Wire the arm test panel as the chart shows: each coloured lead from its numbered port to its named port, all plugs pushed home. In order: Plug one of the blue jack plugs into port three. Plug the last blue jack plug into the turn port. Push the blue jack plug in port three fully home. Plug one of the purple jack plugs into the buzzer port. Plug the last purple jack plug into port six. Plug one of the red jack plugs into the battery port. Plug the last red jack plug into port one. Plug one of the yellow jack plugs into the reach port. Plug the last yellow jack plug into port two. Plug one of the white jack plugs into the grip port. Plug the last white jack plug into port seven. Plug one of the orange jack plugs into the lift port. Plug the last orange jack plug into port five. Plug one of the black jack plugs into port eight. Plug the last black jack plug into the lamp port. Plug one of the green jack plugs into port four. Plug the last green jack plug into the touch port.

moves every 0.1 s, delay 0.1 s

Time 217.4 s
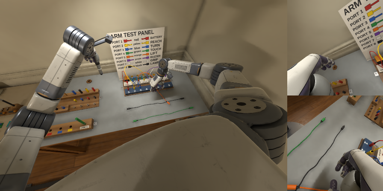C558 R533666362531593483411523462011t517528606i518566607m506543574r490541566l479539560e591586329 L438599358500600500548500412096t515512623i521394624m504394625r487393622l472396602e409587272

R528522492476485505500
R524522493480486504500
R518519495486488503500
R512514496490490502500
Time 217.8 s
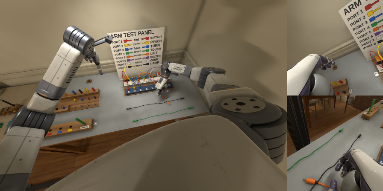C558 R543674358531587463419504441011t517528606i518566607m506543574r490541566l479539560e577594331 L438599358500600500548500412096t515512623i521394624m504394625r487393622l472396602e410587272

R507507498495494501500
hold
hold
hold
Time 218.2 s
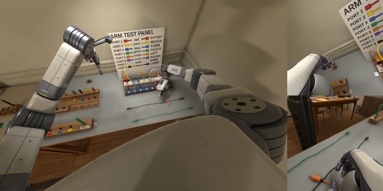C558 R545675358532586460422500437011t517528606i518566607m506543574r490541566l479539560e573595332 L438599358500600500548500412096t515512623i521394624m504394625r487393622l472396602e410587272

R504502495500503500500
R509505490500505500500
R516510483500507500500
R518514479500507500500
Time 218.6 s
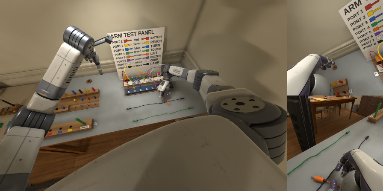C558 R548677354530586459419500441011t517528606i518566607m506543574r490541566l479539560e579596330 L438599358500600500548500412096t515512623i521394624m504394625r487393622l472396602e410587272

R517519480
R512522485
R506520492
R502516496
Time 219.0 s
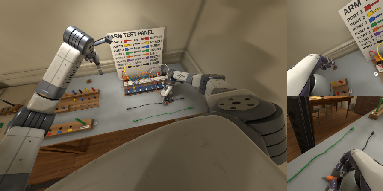C558 R553685348529586457417500444011t517528606i518566607m506543574r490541566l479539560e583599326 L438599358500600500548500412096t515512623i521394624m504394625r487393622l472396602e409587272

R498509498
R496504497
R495501495
R494500494
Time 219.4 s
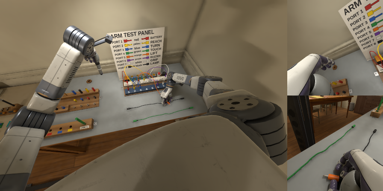C558 R552688347529586458417500444011t517528606i518566607m506543574r490541566l479539560e582600325 L438599358500600500548500412096t515512623i521394624m504394625r487393622l472396602e410587272

R494500495
R495500496
R498500498
R502501501
